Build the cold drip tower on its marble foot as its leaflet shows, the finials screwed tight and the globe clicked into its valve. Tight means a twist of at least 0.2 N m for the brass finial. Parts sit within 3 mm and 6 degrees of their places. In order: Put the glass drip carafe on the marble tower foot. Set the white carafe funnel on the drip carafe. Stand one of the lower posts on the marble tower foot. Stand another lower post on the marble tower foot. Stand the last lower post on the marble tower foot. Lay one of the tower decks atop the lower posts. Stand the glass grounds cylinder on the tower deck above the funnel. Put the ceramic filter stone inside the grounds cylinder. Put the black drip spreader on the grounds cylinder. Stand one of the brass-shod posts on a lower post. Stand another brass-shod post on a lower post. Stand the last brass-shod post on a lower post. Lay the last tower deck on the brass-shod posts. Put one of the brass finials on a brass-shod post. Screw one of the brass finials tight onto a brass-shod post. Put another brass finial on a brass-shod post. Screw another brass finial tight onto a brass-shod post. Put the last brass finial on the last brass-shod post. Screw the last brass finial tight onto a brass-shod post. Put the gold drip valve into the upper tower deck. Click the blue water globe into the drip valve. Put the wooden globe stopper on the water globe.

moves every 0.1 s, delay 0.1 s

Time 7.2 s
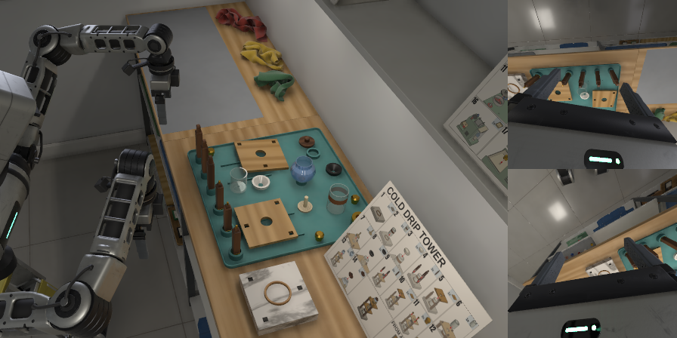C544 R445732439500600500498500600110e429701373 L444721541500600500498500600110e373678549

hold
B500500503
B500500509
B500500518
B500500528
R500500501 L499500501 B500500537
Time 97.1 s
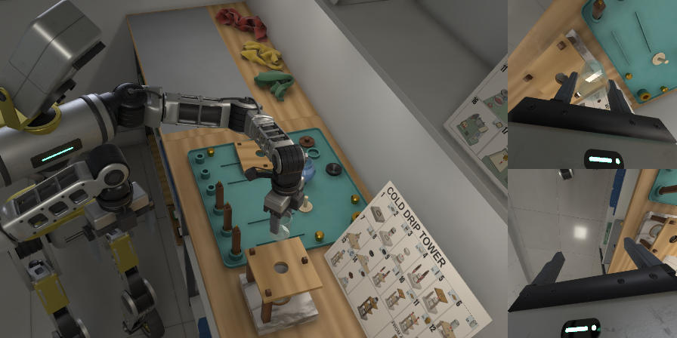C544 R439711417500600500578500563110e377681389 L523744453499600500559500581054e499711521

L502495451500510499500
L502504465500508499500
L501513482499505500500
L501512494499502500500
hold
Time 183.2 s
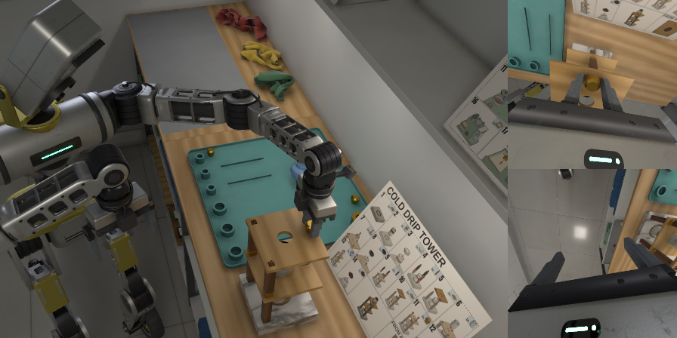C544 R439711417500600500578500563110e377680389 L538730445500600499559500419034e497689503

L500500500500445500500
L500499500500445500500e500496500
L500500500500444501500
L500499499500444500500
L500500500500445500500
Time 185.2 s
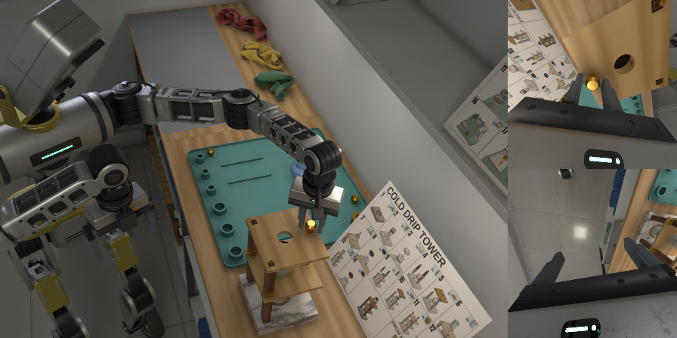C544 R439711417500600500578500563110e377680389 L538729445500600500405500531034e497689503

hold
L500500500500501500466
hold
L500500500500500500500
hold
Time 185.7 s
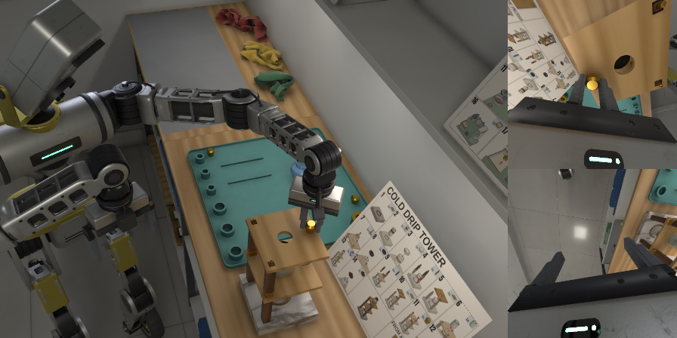C544 R439711417500600500578500563110e377680389 L538729445500600500405500531025e497689503

hold
L500502500
L500504500500501500500
L500505500500519500500
L500505500500541500500
L500505500500553501500e500500502
L501505500500556501500e500499501
L500505500501556500500e500502502
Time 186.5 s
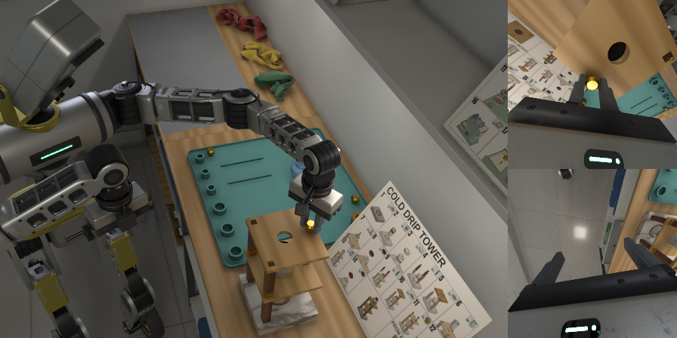C544 R439711417500600500578500563110e377680389 L538729445501600500439500579025e497688503

L500505500501556500500e500502501
L501505500500557500500e501502501
L501505500500557501500e500502500
L500505500501556500500e500502501
L500505499501556500500e500503499
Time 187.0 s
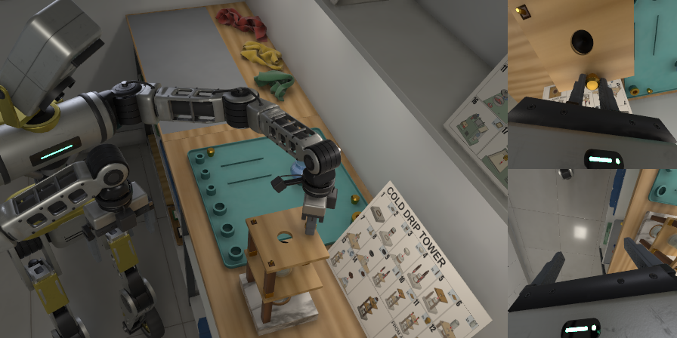C544 R439711417500600500578500563110e377680389 L538729445500600499538500593025e497689503

L501505500500556500500e501501500
L501505500500557500500
L500505500500557500500
L500505500501556500500
L500505500501556500500
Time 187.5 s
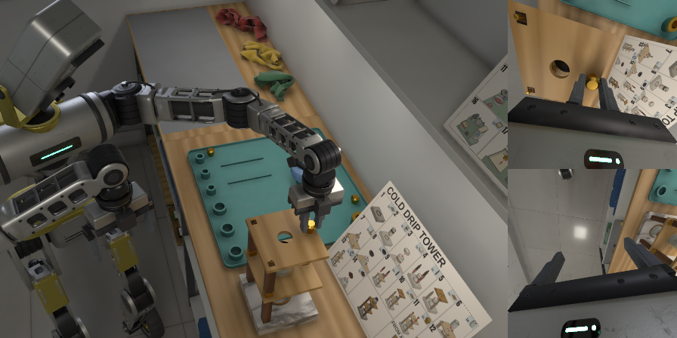C544 R439711417500600500578500563110e377680389 L538729445500600499600500504025e497689503

L500505500500556500500e501499500
L501505500500557500500
L501505500500557500500
L500505499501556500500
L500505499501556500500
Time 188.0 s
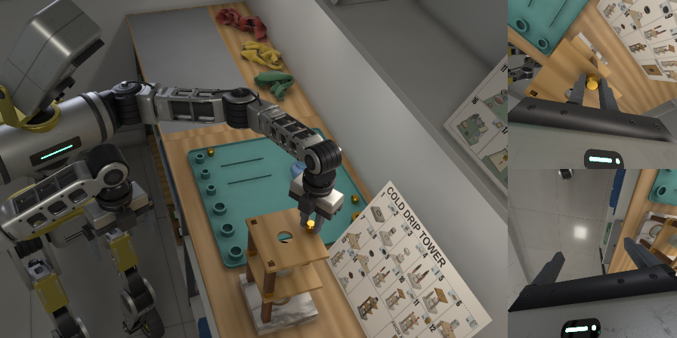C544 R439711417500600500578500563110e377680389 L538729445500600500554500416025e497689503

L500505500500557500500
L501505500500557500500e500499502
L501505500500556500500
L500505500500554500500
L500505500500538501500
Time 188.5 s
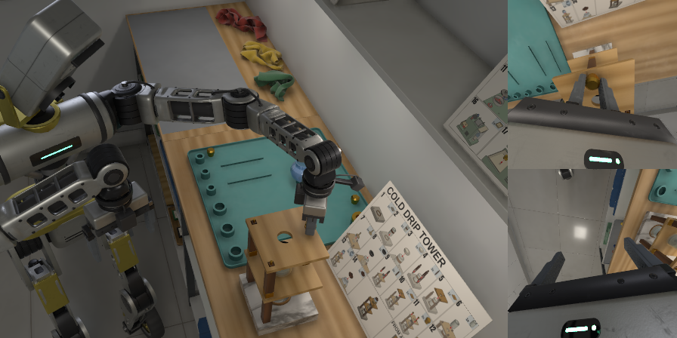C544 R439711417500600500578500563110e377680389 L538729445500600500455500411025e497689503

L501505500500516501500
hold
hold
L501501500500500500500
hold
hold
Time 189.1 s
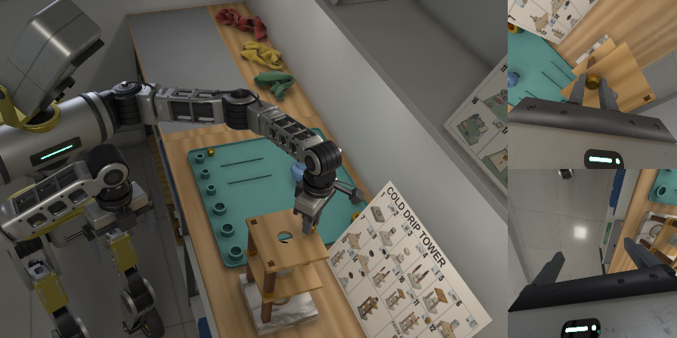C544 R439711417500600500578500563110e377680389 L538729445500600500443500418025e497689502

hold
L500501500500500500515
L500501500500500500509
hold
hold
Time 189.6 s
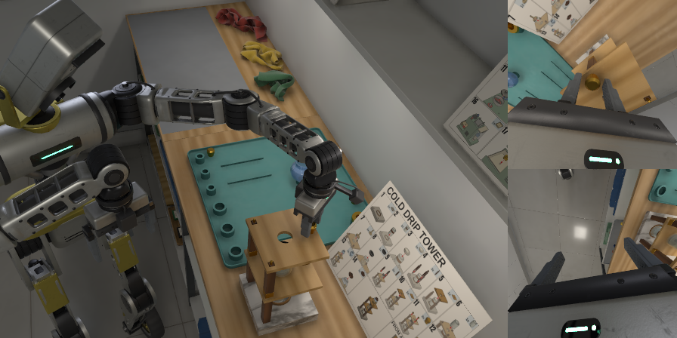C544 R439711417500600500578500563110e377680389 L538730445500600500443500418034e497689503

L500500500500495500500
L500502500500475500500
L500503500500455500500
L500502500500446500500
L500501500500445500500e500499501
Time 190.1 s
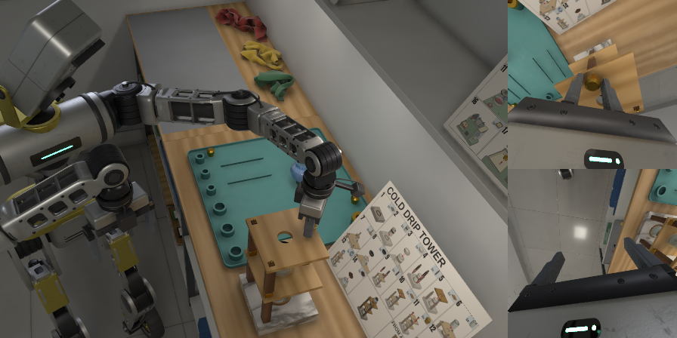C544 R439711417500600500578500563110e377680389 L538730445500600500496500400034e497690503

L500500500500445500500
L500499500500445500500
L499500500500444500500
L500500500500444500500e500498501
L500500500500445500500
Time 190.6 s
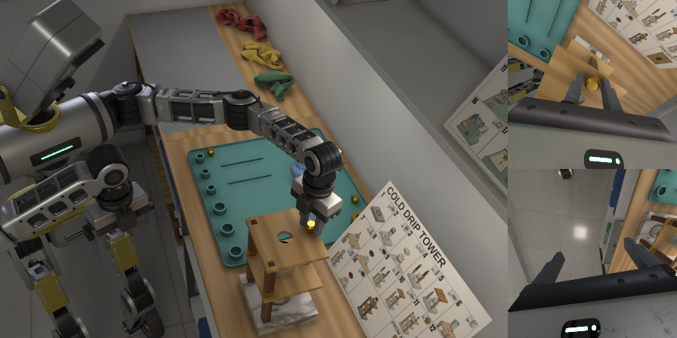C544 R439711417500600500578500563110e377680389 L538730445500600500584500446034e497690503

L500499500500445500500
L500500500500444500500
L500500500500444500500
L500500500500445501500e499496500
L500499499500445501500
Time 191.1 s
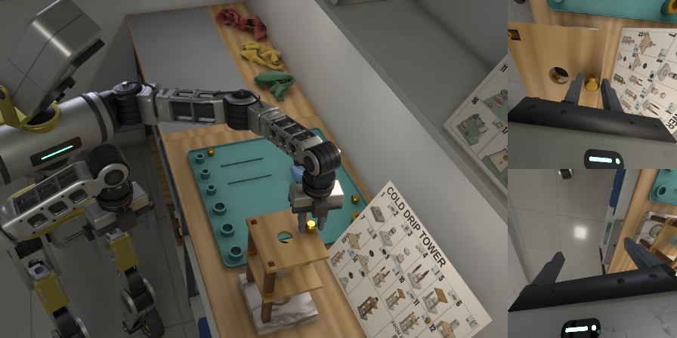C544 R439711417500600500578500563110e377680389 L538730445500600500589500545034e497690503

L500499500500444500500
L500500500500444500500
L500500501500445500500
L500499500500445500500
L500500500500444500500e500498500
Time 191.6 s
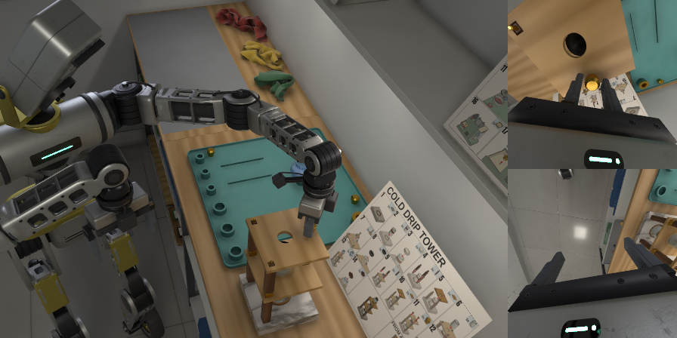C544 R439711417500600500578500563110e377680389 L538730445500600500516500599034e497690503

L500500500500444500500
L500499500500445500500
L500499500500445500500
L500500500500444500500
L500500500500449500500e499498502
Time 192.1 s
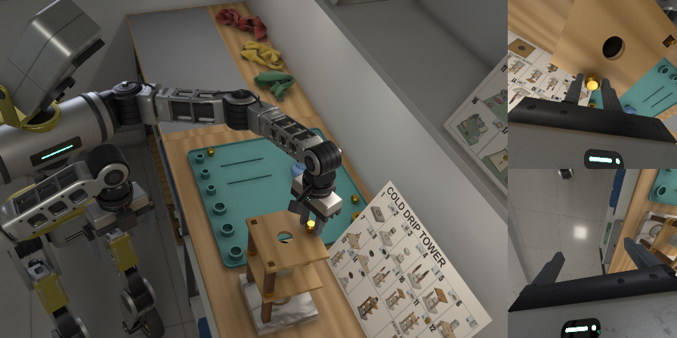C544 R439711417500600500578500563110e377680389 L538729445500600500417500555034e497690502

L500500500500470500500
L500500500500490500500
L500500500
hold
L500500500500500500466
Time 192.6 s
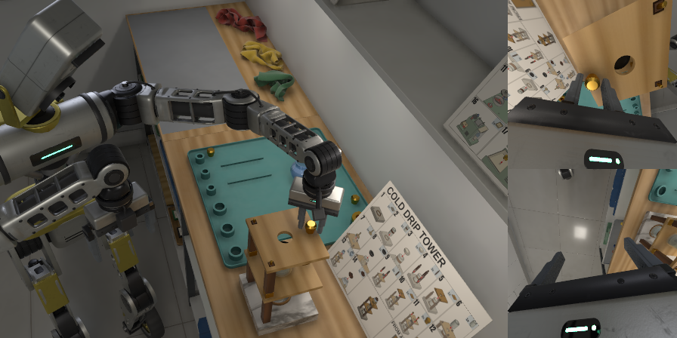C544 R439711417500600500578500563110e377680389 L538729445500600500405500531034e497689503

hold
L500500500
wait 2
L500502500
L500504500500506500500
L500504500500526500500
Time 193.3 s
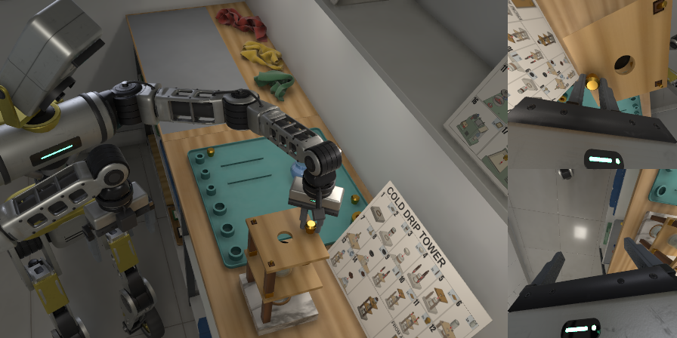C544 R439711417500600500578500563110e377680389 L538729445500600500408500538025e497689503

L500504500500545500500
L500504500500554500500
L500504500500556500500e501500501
L501504500500557500500e500499502
L501505500500557500500e501501501
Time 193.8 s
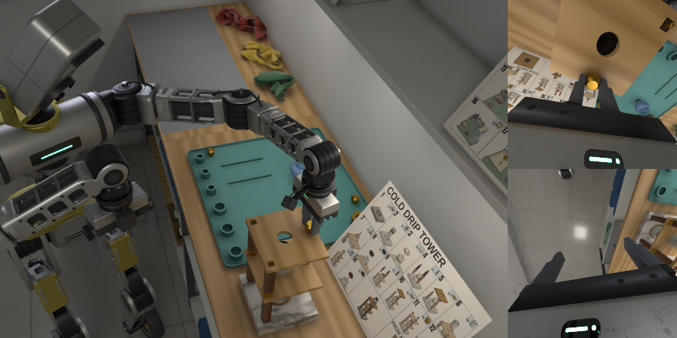C544 R439711417500600500578500563110e377680389 L538729445501600500472500596025e497689503

L500505500500556500500e501502502
L500505500500556500500e501502502
L500505499500557500500e501502500
L500505499501557500500e500502499
L500505499501556500500e500502499
